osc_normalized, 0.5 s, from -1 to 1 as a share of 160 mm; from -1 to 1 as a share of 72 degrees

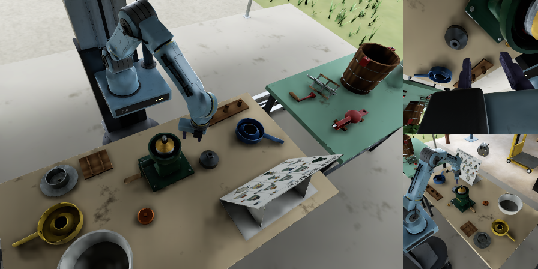R 584 134 206, 0 0 -100, -62 -79 0, 48. Base. Camera 1032 -191 973, -48 36 -80, 50 86 9

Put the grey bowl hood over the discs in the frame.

[0.124, 0.455, -0.556, 0.001, 0.002, 0.309, -0.33, 0.000, 0.000, 0.000]
